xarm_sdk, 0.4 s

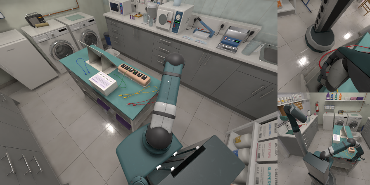R 409 -405 15, 20 -39 -90, -48 76 -44, 0, tips 18 39 106, 19 51 107, 7 45 63. Base. Head -31 53. Camera 4 135 812, 52 -31 -80, -51 -86 0
arm.set_servo_cartesian([408.8, -404.6, 15.3, -154.1, -2.3, -148.5])
arm.set_gripper_position(0)
arm.move_thumb(18.2, 39.3, 106.2)
arm.move_index(19.2, 51.4, 107.5)
arm.move_middle(6.5, 44.7, 62.9)
base.move(0.0, 0.0, 0.0)
head.move(-30.8, 53.0)

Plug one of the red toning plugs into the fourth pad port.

arm.set_servo_cartesian([442.1, -401.0, 9.3, -166.9, -4.9, -144.9])
arm.move_thumb(18.8, 50.7, 99.8)
arm.move_index(21.2, 41.1, 100.9)
arm.move_middle(6.5, 44.3, 63.3)
